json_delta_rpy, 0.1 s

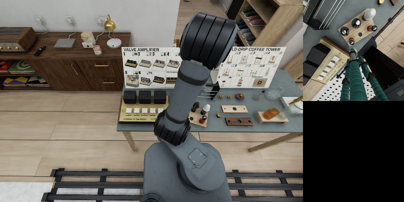R 391 -15 196, 0 -1 -100, -13 -99 1, 34. Base. Camera 8 170 831, 53 0 -85, 1 -100 0

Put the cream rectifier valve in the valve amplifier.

{"arm": {"position": {"x": 1.0, "y": 14.1, "z": 0.0}, "rotation": {"roll": 0.0, "pitch": 0.0, "yaw": 2.7}, "grip": 0.22}}
